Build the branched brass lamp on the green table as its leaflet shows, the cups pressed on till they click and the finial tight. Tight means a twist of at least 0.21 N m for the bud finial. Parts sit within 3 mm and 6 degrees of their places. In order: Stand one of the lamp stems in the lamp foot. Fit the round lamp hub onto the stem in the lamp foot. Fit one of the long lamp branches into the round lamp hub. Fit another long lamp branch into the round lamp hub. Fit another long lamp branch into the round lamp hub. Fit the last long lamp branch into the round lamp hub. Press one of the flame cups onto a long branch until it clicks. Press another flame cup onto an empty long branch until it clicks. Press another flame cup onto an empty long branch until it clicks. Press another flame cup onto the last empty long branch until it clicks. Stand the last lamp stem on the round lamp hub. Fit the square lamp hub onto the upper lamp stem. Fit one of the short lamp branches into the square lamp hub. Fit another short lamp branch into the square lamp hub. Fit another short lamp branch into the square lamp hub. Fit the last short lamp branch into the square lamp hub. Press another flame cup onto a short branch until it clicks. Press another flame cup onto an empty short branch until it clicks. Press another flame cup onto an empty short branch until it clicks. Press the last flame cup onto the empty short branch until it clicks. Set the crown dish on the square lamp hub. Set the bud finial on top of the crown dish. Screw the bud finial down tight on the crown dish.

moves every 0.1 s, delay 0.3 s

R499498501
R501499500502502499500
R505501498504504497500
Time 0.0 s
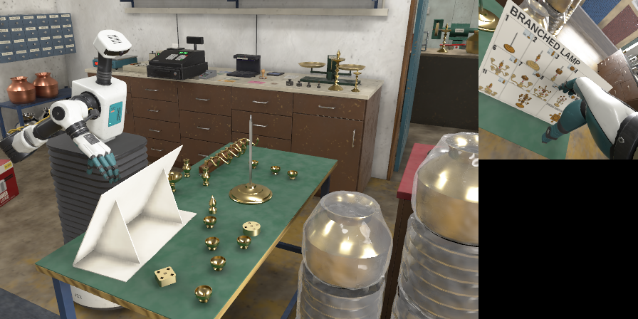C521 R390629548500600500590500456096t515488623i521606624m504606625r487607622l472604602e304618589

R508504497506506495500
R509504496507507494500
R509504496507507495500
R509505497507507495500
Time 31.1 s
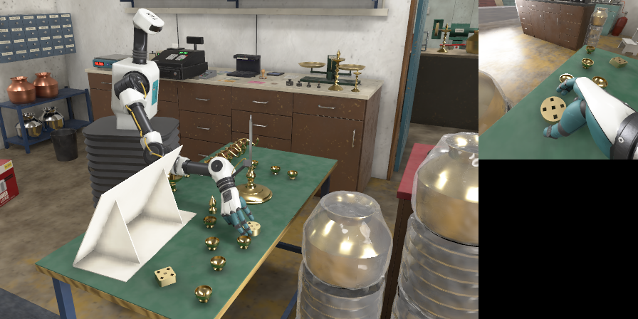C521 R508679550553584490482500402084t515497624i524596625m506596625r490540566l478539560e420642628

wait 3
R500497501
hold
hold
Rt500502500i500498500m500498500
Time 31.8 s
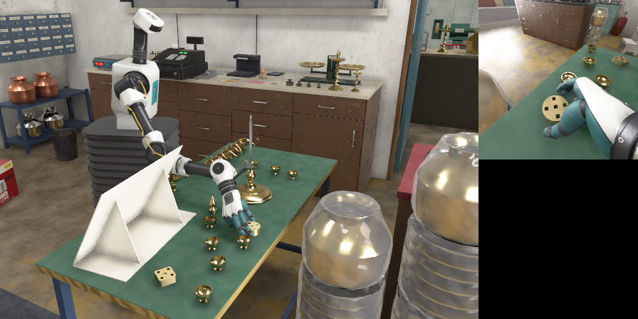C521 R508679549554584490482499402084t515497624i524596625m506596625r490540566l478539560e421642628

Rt500506500i500494500m500495500
Ri500494500m500495500
Rt500505500i500494500m500495500
Rt500505500i500494500m500495500
Rt500505500i500494500m500495500
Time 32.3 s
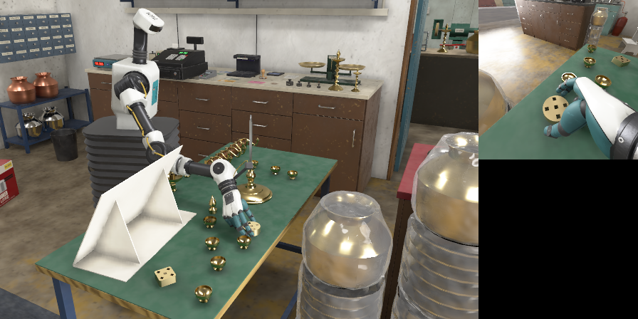C521 R508679549554584490482499402075t515502624i524591625m506592625r490540566l478539560e421642628

Rt500505500i500494500m500495500
Rt500505500i500494500m500495500
Rt500505500i500494500m500495500
Rt500505500i500495500m500495500
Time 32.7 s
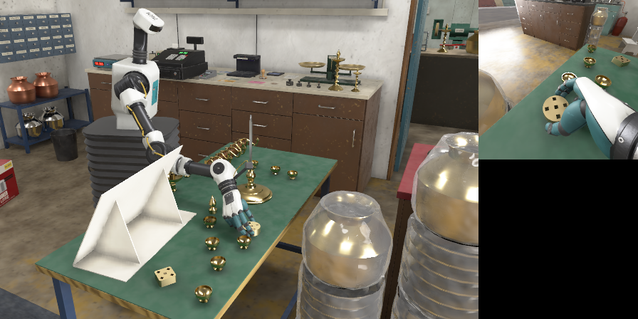C521 R508679549554584490482499402064t515507624i524585625m506587625r490540566l478539560e421642628

Rt500499500i500499500m500495500
Rt500499500m500495500
Rt500504500i500498500m500499500
Rt501514499i499494500m500496499r500500498l501501498
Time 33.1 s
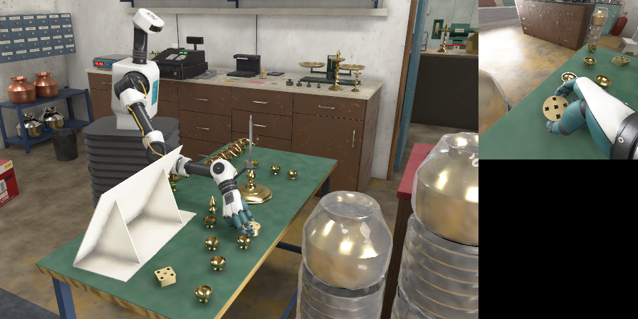C521 R508679549554584490482499402056t515510624i524580625m506581625r490540566l478539560e421642628

Rt501523497i499490499m500493498r500500497
Rt501524497i499490499m500491498l501501497
Rt501524497i499488499m500489498r500500497l501500497
Rm500488498r500500497
Ri499487498l500500498
Rr500501497l500500498
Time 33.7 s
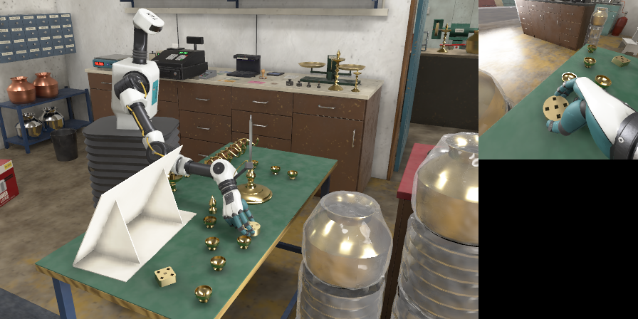C521 R508679550554584490482499402053t515512624i524579625m506580625r490540563l479540558e421642628

hold
R499493501r500501497l500501498
R499486502
R499479501
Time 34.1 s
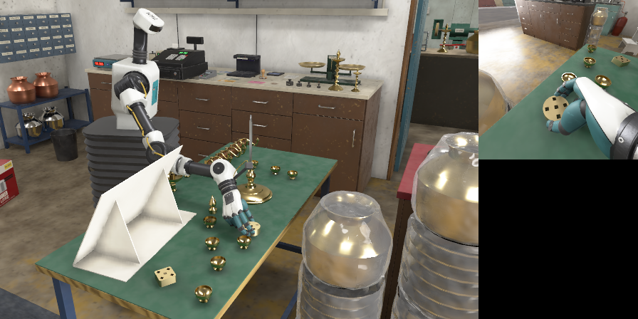C521 R508679549554584490482499402052t515512625i524578625m506579625r490541559l479540554e421642628

R499476501t503524496i498489498r500501498l500501498
R498476501
R498478502500499500500
R499483501
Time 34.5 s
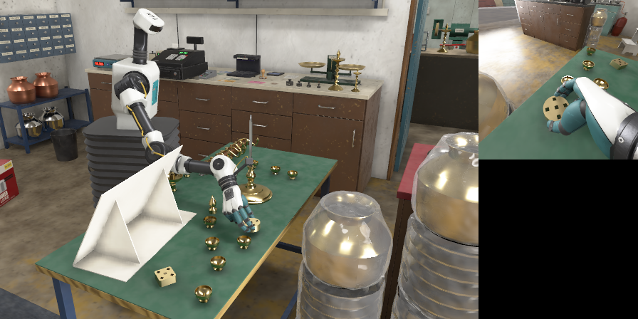C521 R508673549554584490482499402052t514512624i524578625m506580625r490541557l478541552e420641626

Rt504524496r500501499
hold
hold
hold
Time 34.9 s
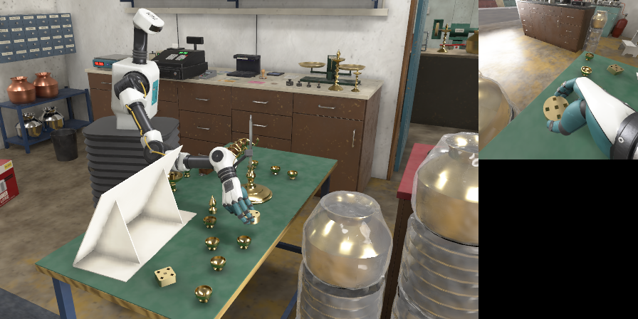C521 R508667549554584490483499401052t514512624i524578625m506580625r490542556l478541551e420640625

R499494502
R499490502e501493501
R499485501500500499500e502486501
R499479501e502479503
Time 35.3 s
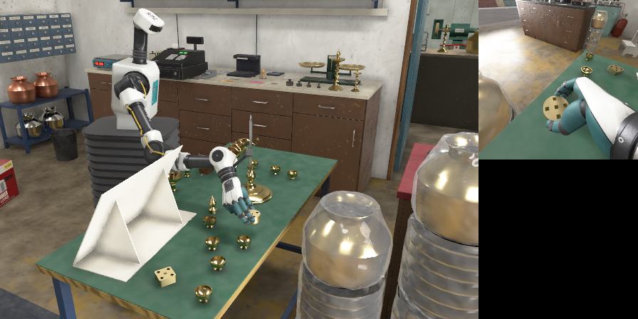C521 R508667550554584490483500401052t515512624i524578625m506580625r490543556l478541551e420640625

R498477501t501523496i499488498e503475503
R498473501e503473503
R499471502e503473503
R499475502e503474503
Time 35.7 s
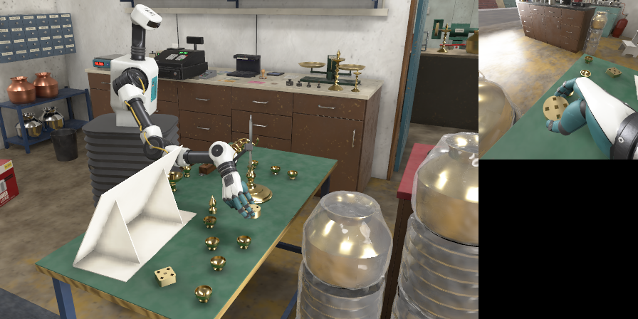C521 R508660549554583490483500401052t515512624i524578625m506580625r490543556l478541551e420632626

R499477501e503474503
R499478501e503475503
R498478501e503475503
R498478502e502475503
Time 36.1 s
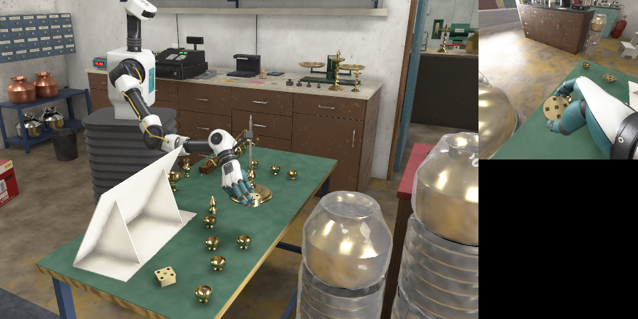C521 R508650550554583491483500401052t514512624i524578625m506580625r490543556l478541551e421622627

R498478501e502474503
R499476501e503474502
R499477502e503475502
R499478502e503475502
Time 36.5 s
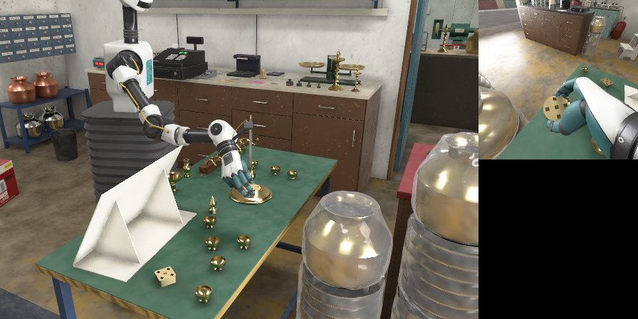C521 R508642550554583490483500401052t514512624i524578625m506580625r490543556l478541551e421614628

R498479502t503524496e502475502
R498477501e502474502
R499476501e503473502
R499478502e503474502
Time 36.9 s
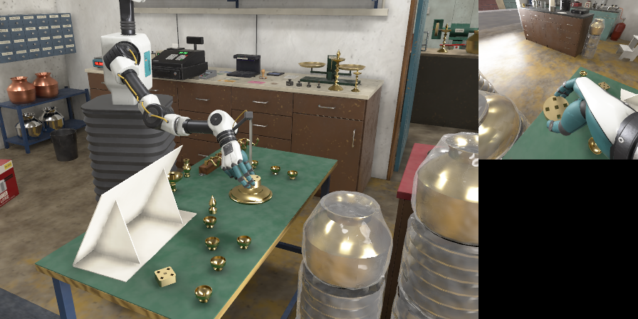C521 R508634549554584490483500401052t514512624i524578625m506580625r490543556l478541551e422604629

R498477502e502475501
R498477501e502475501
R498478501e503475501
R498478502e502475501
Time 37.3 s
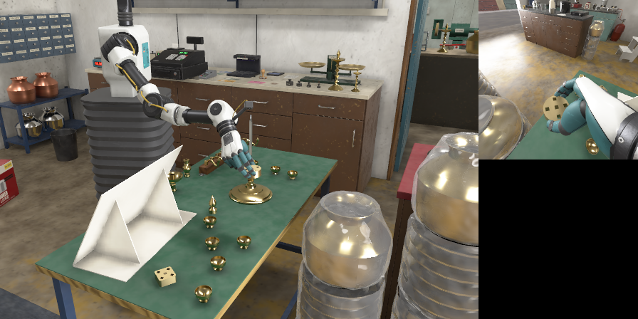C521 R508625550554583491483500401052t515512624i524578625m506580625r490543556l478541551e422594629

R498476502e502474501
R498476502e503474501
R498478502e503474501
R499482501e503475501
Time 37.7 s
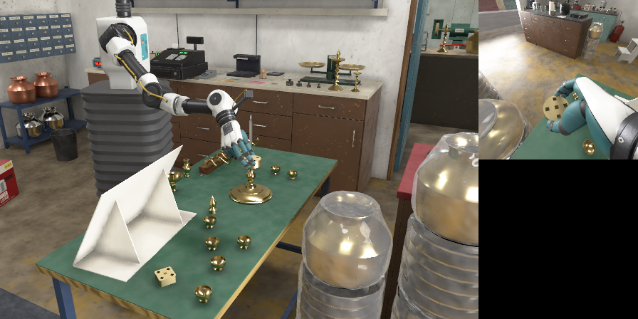C521 R508615549554584490483500401052t515512624i524578625m506580625r490543556l478541551e423581630

R499487502e503482501
R498492502
hold
hold
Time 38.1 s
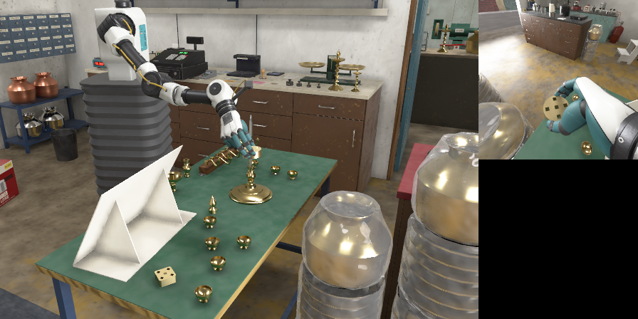C521 R508609549554584490483500401052t515512624i524578625m506580625r490543556l478541551e423574630

hold
Rt504524496m499489497
hold
B499503505
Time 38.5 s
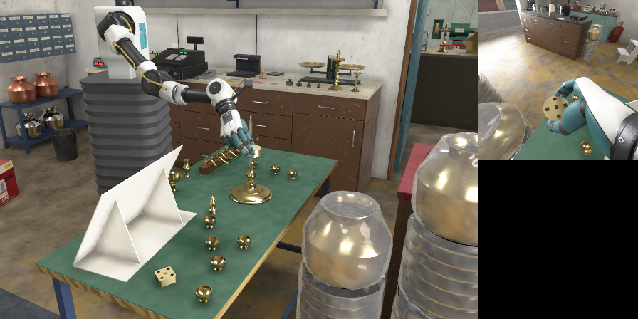C521 R508609549554584491483500401052t515512624i524578625m506580625r490543556l478541551e423572630

B495513519
B490524536
B488529545
Rt501523496 B489528543
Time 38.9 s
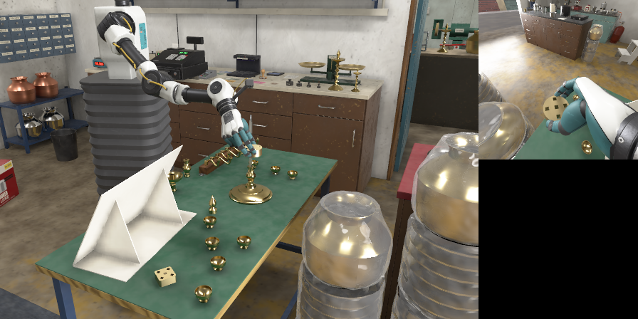C521 R510609551554584491484500401052t516512624i524578625m505579625r490543556l478541551e423572631

B492519529
hold
hold
hold
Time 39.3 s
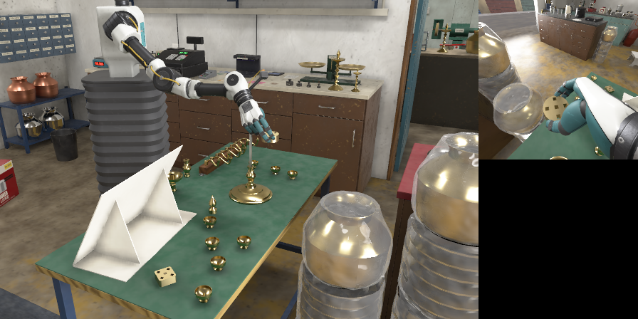C521 R526607584555583497497499400052t516512624i524578625m505579625r490543556l478541551e429573649

hold
R499493506499500500500
hold
hold
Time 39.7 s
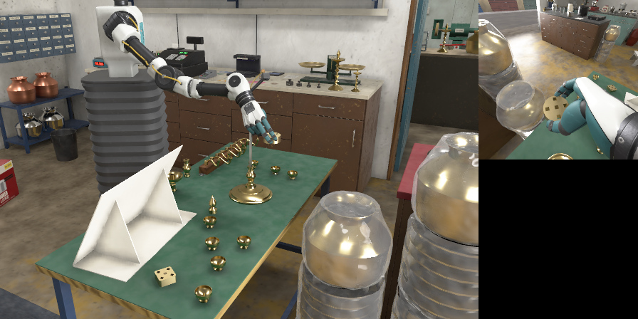C521 R527610582555584499497500400052t515512624i524578625m505579625r490543555l478541551e431572651

hold
hold
hold
R494493505500497500500
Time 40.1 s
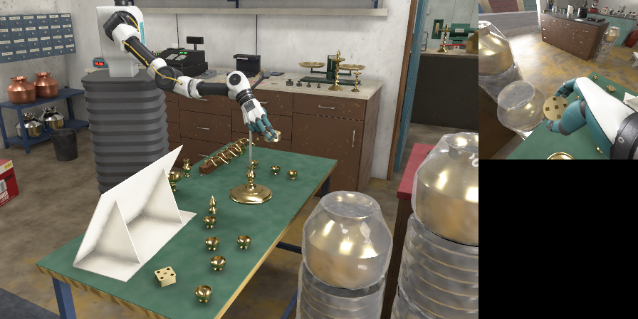C521 R527608584555584498497499400052t515512624i524578625m505579625r490543555l478541551e431573652

R490487511500494500500
R485483516500490501500
R482479519500487501500
R479476522500484501500
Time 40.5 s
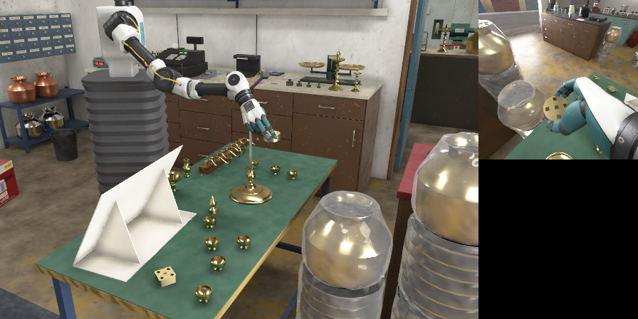C521 R525607586555584500501500400052t515512624i524578625m505579625r490543555l478541551e427575650

R477473525500482501500
R475472527500481501500t501523496m501489497
R475472528500481501500
R476476528500481501500
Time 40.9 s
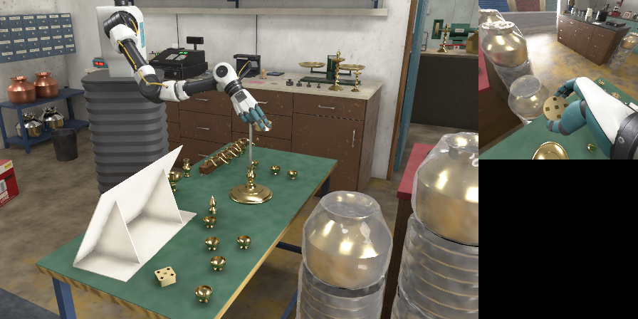C521 R517598595552585511523499403052t515512624i524578625m505579625r490543555l478541551e412580641

R477482527500483501500
R484494519500487501500
R491504511500492501500
R497505504501496501500
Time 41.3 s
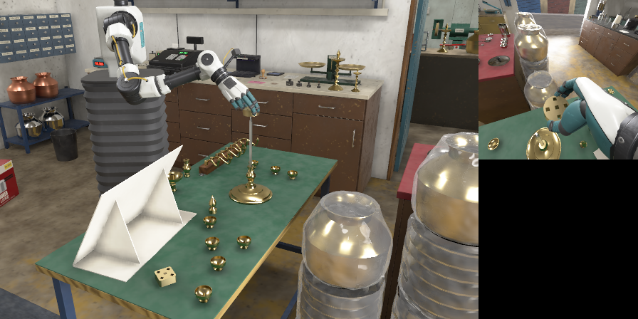C521 R508590605547585522545498411052t514512624i524578625m506579625r490543555l478541551e399576630

hold
hold
hold
R502496511499500501500
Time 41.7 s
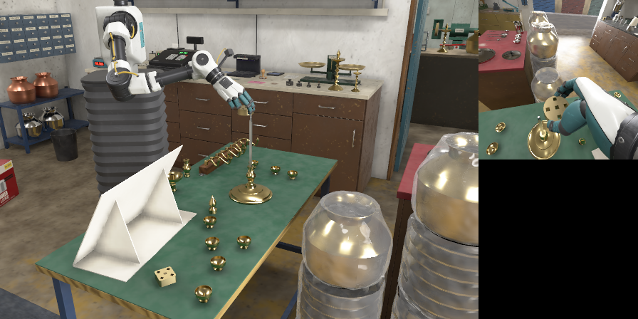C521 R505591610544586527554499416052t514512624i524578625m506579625r490543555l478541551e391571624

R505494521499501502500
R508496527499501502500
R509500525499500502500
R508506516
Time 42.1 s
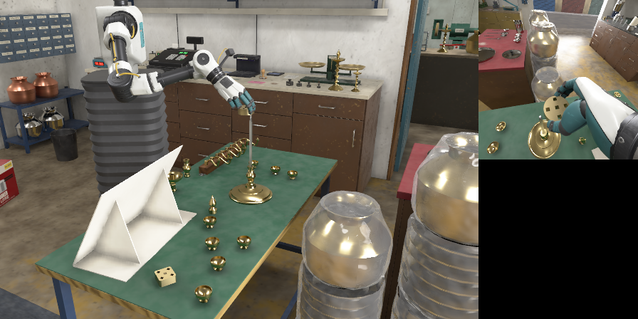C521 R506591613542587527553500415052t514512624i524578625m506580625r490543555l478541551e395575628

R506509506t503523497
R502509500
R500506499
R499505500
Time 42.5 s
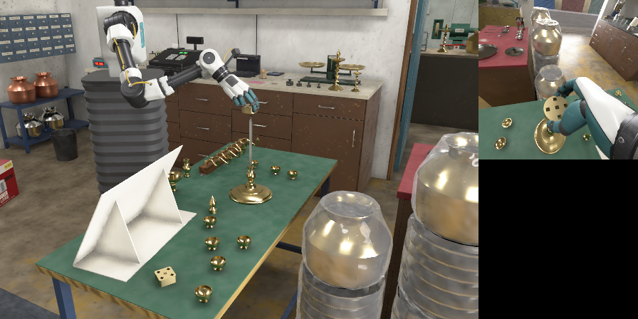C521 R509593620541588526553500415052t514512624i524578625m506580625r490543555l478541551e400581636

R499505502
R499505502
R499505502
R499505501
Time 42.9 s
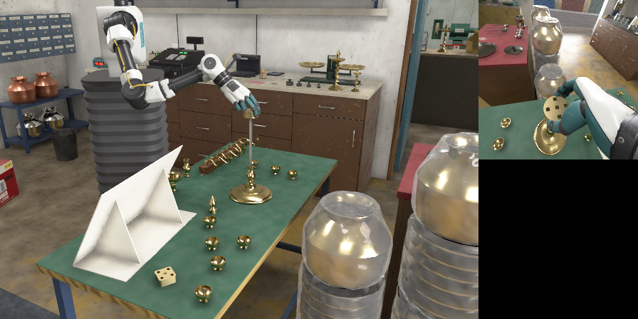C521 R510597619541588526553500415052t514512624i524578625m506579625r490543555l478541551e401583638

R499506501
R499507501
R499509501
R499518501t504524496
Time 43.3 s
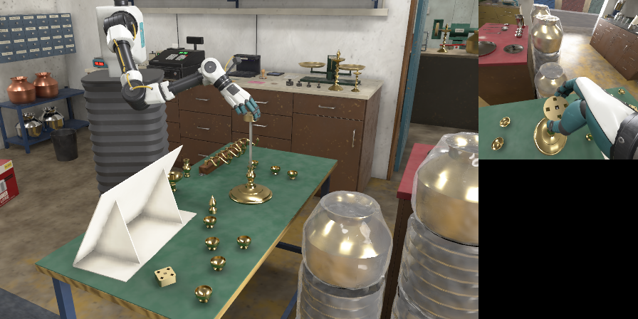C521 R510601619541588526553500415052t514512624i524578625m506579625r490543555l478541551e400585639

R499527501
R499536501
R499539501
R499541501
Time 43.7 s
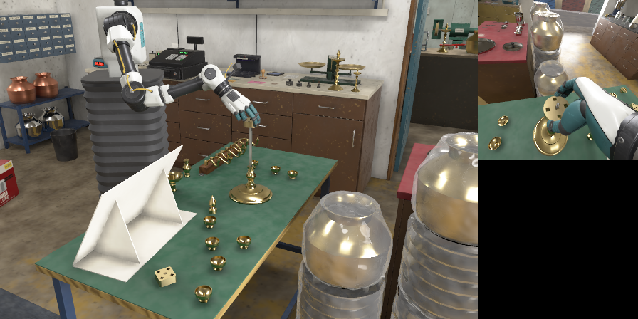C521 R510608619541588526553500415052t515512624i524578625m506579625r490543555l478541551e399587641

R499540501499501500500
R500541501
R500539501
R500534501
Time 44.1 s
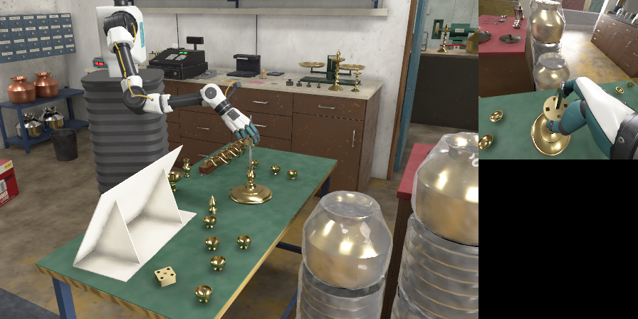C521 R510626619541588526553500415052t516512624i524578625m506579625r490543555l478541551e398592647

R500528501
R499520501
R499512501t502524497
R500504501
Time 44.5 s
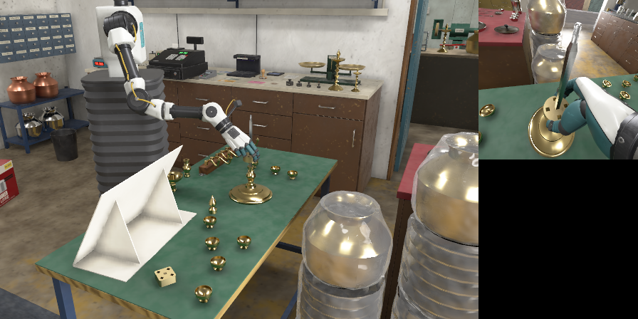C521 R510643619541588525553500415052t516512624i524578625m506579625r490543555l478541551e400595654

hold
R499499501
hold
Rt501518498i499492499m500492499
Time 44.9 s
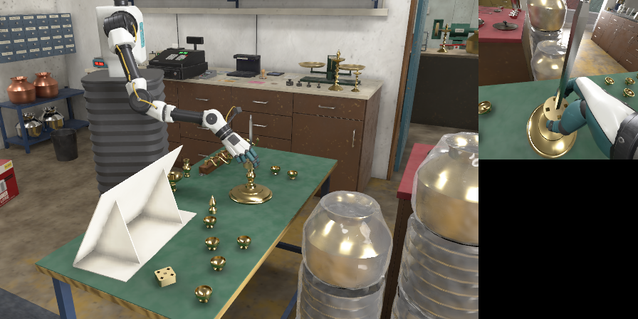C521 R510648619541588525553500415052t515512625i524577625m506579625r490543555l478541551e402596656

Rt500506500i500497500m500497500
Rt500499500i500501500m500501500
Rt500497500i500503500m500503500
Rt500495500i500505500m500505500
Rt500488500i500516500m500514500r500500503l500500503
Rt500491500i500513500m500512500r500499504l500499503
Rm500508500r500498507l501498506
Rt500500499r500499504l501499504
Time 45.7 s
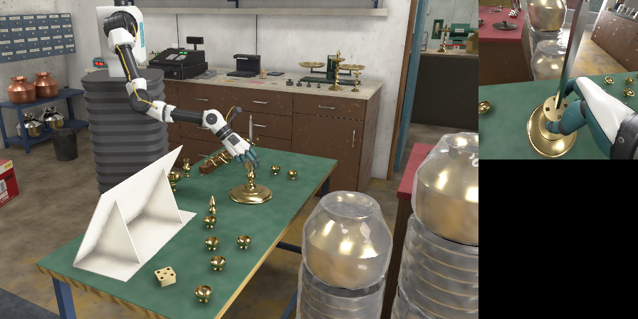C521 R510648619541588525553500415061t515507625i524582625m506583625r490543556l478541551e402596656

Rl500500503
Rr500500502l500500502
hold
Rr500500502
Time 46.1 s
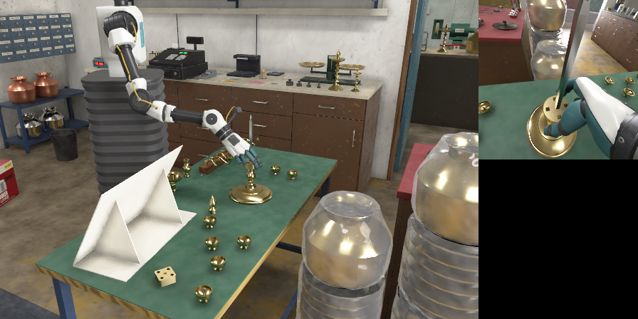C521 R510648619541588525553500415079t515500624i524593625m506594625r490541562l478540557e402596656

R499497500r500500502l501500501
R495489498
R491480495
R488475494r500499501l500499501
R487473494
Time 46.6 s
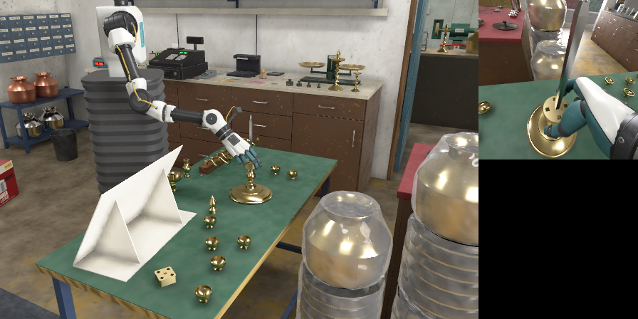C521 R509647619541588525553500415078t515500624i524593625m506594625r490541565l479540559e400596655

R488473494
R489476494
R493485497
R498493500
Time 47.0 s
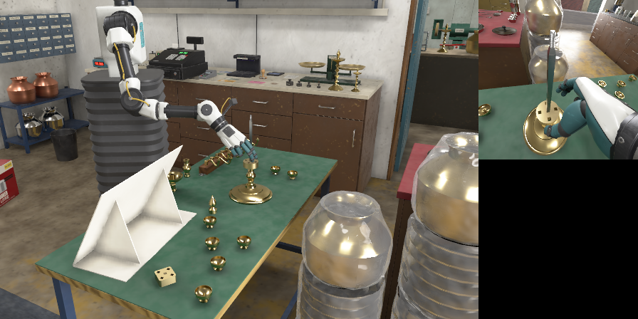C521 R505637616541588525553500415078t515500624i524593625m506594625r490540566l479539560e395594649

R500498501
hold
hold
hold
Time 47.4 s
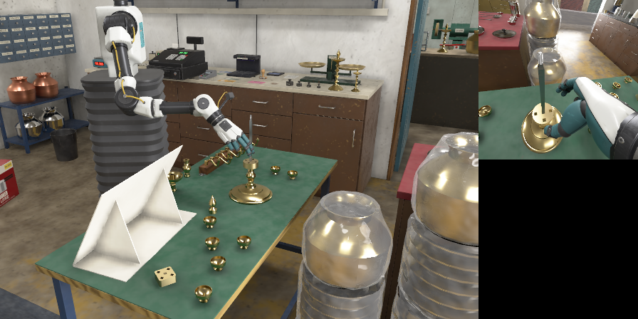C521 R503632615541588525553500415078t515500624i524593625m506594625r490540566l479539560e391592644

hold
R500499501
hold
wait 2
Rt501517501i497491501m498492500r500499496l500500496
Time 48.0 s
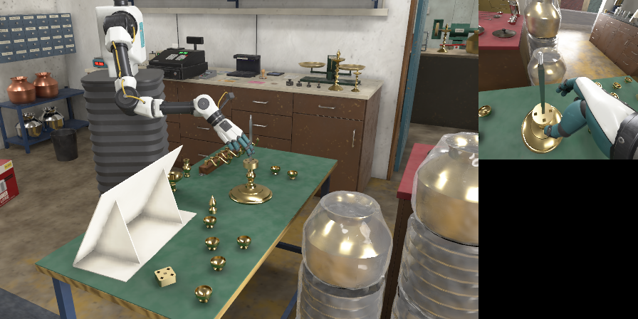C521 R503633615541588525553500415078t515500624i524593625m506594625r490540566l479539560e391592644

Rt499518501i498491501m497494501
Rt499518501i499491501m498494502r500499496
Rt500517499i500492500m499495501r500499497l501499498
Ri500492500m500494500r500499497l501499498
Ri499493500m500493500
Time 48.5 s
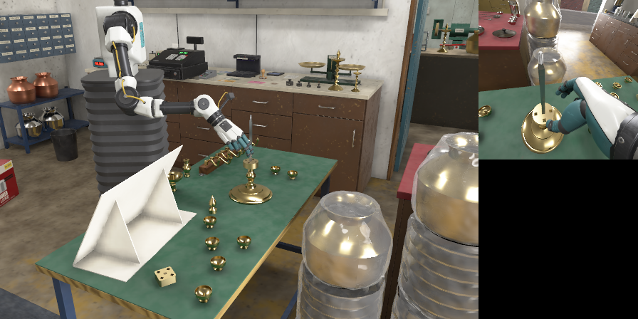C521 R503633615541588525553500415055t515517625i522585626m504588626r490539562l478539556e391592644

Rt501503500i500494500m500494500
Ri500494500m500494500
Ri500494500m500494500
Ri499494500m500494500
